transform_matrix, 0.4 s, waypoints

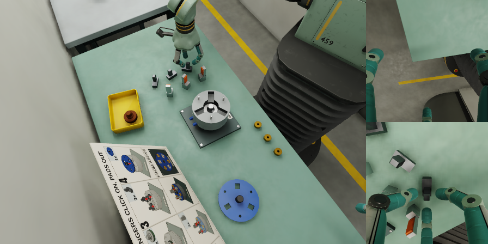R 336 -399 59, 0 0 -100, -100 0 0, 33, tips 0 -25 147, 21 12 147, -22 12 147. L 487 303 218, 0 0 -100, 0 -100 0, 142, tips 0 82 147, 71 -41 147, -71 -41 147. Base. Camera 731 3 689, -28 -34 -90, -68 73 -6
right matrix: 0.002 -1.000 0.001 0.336 -1.000 -0.002 0.002 -0.399 -0.002 -0.001 -1.000 0.059; gripper: 0.033; thumb: 0.000 -0.025 0.147; index: 0.021 0.012 0.147; middle: -0.022 0.012 0.147
left matrix: 1.000 0.001 -0.002 0.487 0.001 -1.000 0.002 0.303 -0.002 -0.002 -1.000 0.218; gripper: 0.142; thumb: 0.000 0.082 0.147; index: 0.071 -0.041 0.147; middle: -0.071 -0.041 0.147
base: 0.000 0.000 0.000

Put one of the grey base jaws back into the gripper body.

right matrix: -0.001 -1.000 0.002 0.336 -1.000 0.001 0.003 -0.400 -0.003 -0.002 -1.000 0.037; gripper: 0.034
left matrix: 1.000 0.001 -0.002 0.486 0.001 -1.000 0.001 0.303 -0.002 -0.001 -1.000 0.218
